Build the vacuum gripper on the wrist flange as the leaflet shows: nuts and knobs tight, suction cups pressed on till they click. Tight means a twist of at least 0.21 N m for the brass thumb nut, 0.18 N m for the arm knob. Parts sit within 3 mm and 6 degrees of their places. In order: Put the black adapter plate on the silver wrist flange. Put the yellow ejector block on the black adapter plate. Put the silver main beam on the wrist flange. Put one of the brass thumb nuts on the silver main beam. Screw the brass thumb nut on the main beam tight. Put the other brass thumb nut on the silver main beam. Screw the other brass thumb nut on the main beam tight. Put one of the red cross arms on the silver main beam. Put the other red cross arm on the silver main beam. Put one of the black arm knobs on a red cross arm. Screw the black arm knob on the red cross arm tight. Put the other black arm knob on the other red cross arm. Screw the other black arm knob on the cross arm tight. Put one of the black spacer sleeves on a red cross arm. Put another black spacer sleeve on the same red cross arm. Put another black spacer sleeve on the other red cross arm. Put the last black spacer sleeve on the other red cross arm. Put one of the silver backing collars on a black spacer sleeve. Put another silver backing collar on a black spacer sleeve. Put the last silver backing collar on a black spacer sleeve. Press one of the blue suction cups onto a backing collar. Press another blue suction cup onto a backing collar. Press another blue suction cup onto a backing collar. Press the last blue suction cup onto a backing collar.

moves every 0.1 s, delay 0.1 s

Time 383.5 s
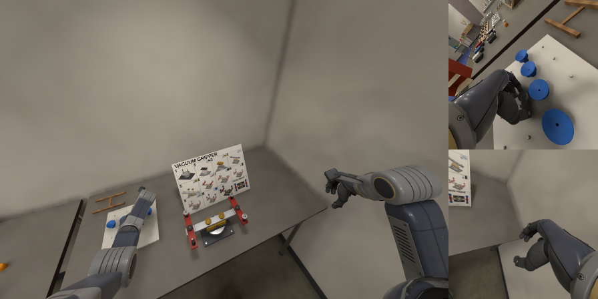C537 R591607326500600500533500594044t515518624i524576625m506576625r490540566l478539559e607612252 L383698344500600500592501540010t517471607i518436608m506456574r490460566l478461560e427621282

Lt501498498i501503498m500500498r500500498l501500498
L501497499t501496498i501504498m500500497r500500497
L501489499500501500500i501505499m500500497l501500497
L504480498500505500500t500496499m500500497r500500497
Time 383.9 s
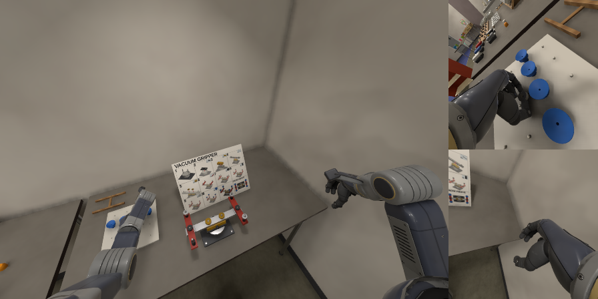C537 R591608326500600500533500594044t515518624i524576625m506576625r490540566l478539559e607612252 L384697344500600499592500539009t518470606i518437608m506456572r490460564l479461558e427621281

L512473494500510500500m500500497r500500497l501500498
L522470491500514500500m500500497r500500497l501500498
L532472488500517500500
L538475486500518500500i501506497m500500497r500499497l500500498e510516467
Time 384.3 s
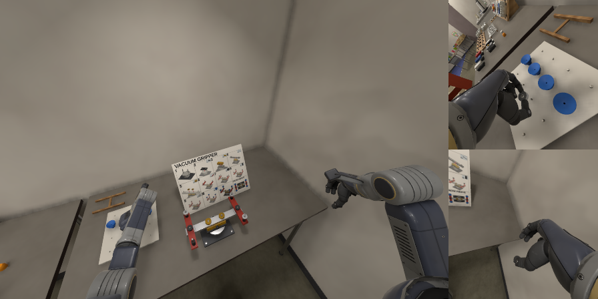C537 R591607326500600500533500594044t515518624i524576625m506576625r490540566l478539559e607612252 L391685341500600500597500523008t518470606i518437608m507456568r490460561l479460555e429628271

L541477484500518500500
L542479484499518500500m500500497r500499497l500500498
L542480485499518500500
L543480485500518500500m500499498r500499498l500499498
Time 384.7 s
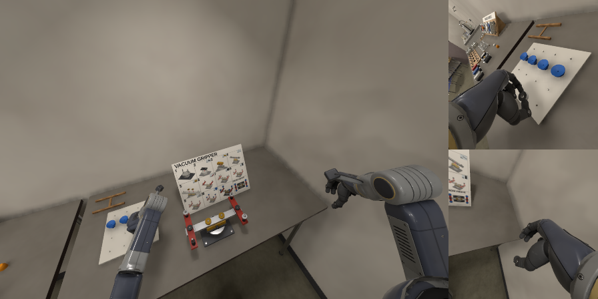C537 R591608326500600500533500594044t515518624i524576625m506576625r490540566l478539559e607612252 L409675335499600500600501496008t518470607i518437608m507456565r490459558l479460553e435634257

L543481484500518500500
L543482484499518499500
L541482486499518499500m500500499r499498499l500499500
L541482486500518500500
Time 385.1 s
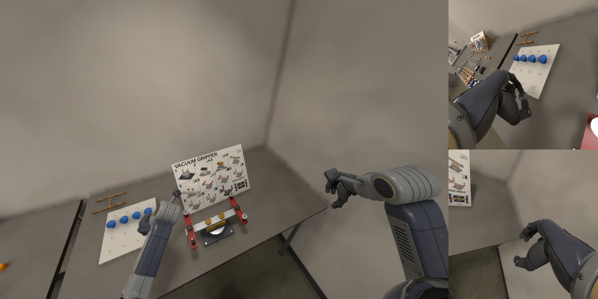C537 R591608327500600500533500594044t515518624i524576625m506576625r490540566l478539559e607612253 L428667329499600499595500469009t518470607i518437608m507455563r490458556l478459551e440637246

L541482485500518500500
L542481484500518499500
L543481484500518499500
L543483484500517500500
